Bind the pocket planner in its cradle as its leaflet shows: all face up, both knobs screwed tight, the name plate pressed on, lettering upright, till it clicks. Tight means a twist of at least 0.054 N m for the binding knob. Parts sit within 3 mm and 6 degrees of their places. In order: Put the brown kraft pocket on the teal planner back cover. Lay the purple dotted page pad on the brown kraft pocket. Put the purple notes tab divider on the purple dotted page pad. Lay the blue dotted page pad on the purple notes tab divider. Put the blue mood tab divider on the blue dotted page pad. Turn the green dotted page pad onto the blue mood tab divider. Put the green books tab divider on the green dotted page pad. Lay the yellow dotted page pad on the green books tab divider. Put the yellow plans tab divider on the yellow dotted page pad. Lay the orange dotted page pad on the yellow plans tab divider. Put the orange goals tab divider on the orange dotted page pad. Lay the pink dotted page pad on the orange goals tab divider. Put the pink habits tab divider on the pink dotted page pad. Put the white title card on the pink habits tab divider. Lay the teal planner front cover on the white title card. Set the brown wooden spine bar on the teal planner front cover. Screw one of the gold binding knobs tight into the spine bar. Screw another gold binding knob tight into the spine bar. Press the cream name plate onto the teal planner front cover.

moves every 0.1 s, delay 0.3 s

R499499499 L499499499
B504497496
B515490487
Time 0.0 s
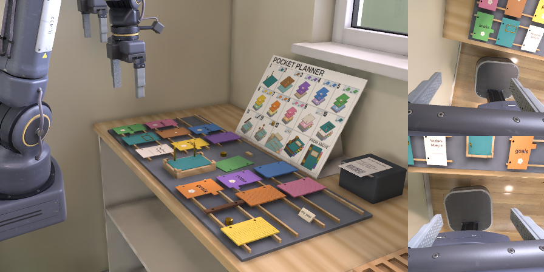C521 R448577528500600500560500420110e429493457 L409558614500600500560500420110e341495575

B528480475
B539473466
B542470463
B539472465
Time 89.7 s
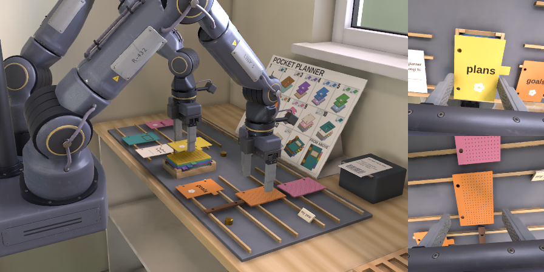C521 R529627501500600500549500413083e486513464 L483621545500600500550500413069e428507561

hold
hold
L499500501
hold
hold
L499499501
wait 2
L498501499
L497502499
L497503499
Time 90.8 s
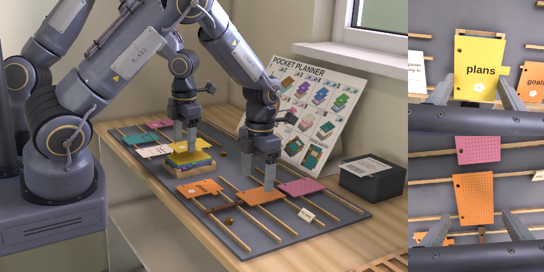C521 R529627501500600500549500413083e486513464 L483621546500600500550500413069e428507561

L498503500
L499504500
L499505500
L499505500
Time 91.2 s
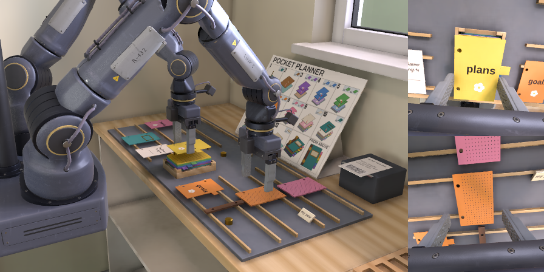C521 R529627501500600500549500413083e486513464 L482622545500600500550500413069e429508561

L499505500
L499505500
L499505500
L499505500
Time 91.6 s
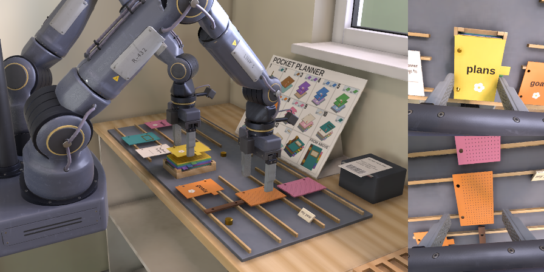C521 R529627501500600500549500413083e486513464 L482624545500600500550500413069e430508561

L499505500500500500514
L499505500500500500510
L499505500
hold
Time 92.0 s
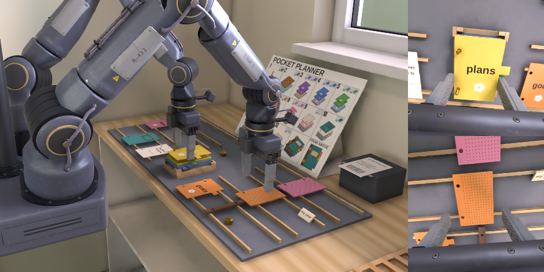C521 R529627501500600500549500413083e486513464 L482626545500600500550500413069e431510560

hold
hold
hold
hold
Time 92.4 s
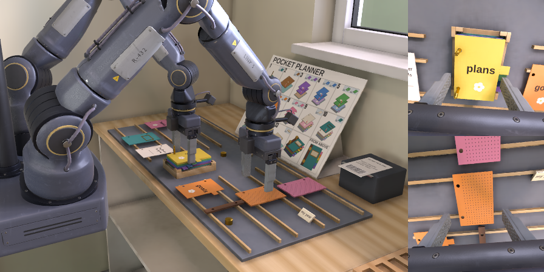C521 R529627501500600500549500413083e486513464 L482628545500600500550500413079e433511560

R499504500 L500493500
R499510500 L499485501500500500504
R499516500 L498475504
R499519500 L496471511
R499517500 L493478525
R499513500500500500478 L488489539
